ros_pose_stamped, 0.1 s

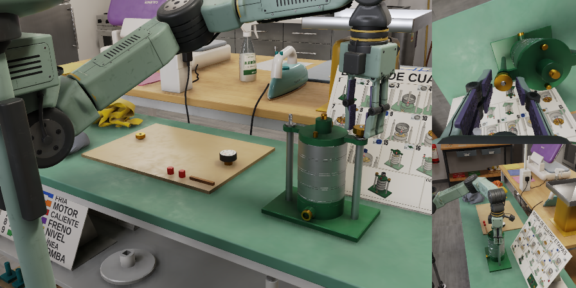R 604 -461 216, 0 0 -100, 28 96 0, 39. Base. Camera -210 -719 495, 75 55 -36, 58 -81 -4
pose: {position: {x: 0.6045, y: -0.4607, z: 0.2156}, orientation: {x: -0.144, y: -0.990, z: -0.001, w: 0.001}}
gripper: {position: 0.0393}
base: {forward: 0.0000, left: 0.0000, turn_left: 0.000}

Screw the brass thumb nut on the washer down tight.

pose: {position: {x: 0.6045, y: -0.4619, z: 0.2153}, orientation: {x: 0.122, y: -0.993, z: -0.001, w: -0.003}}
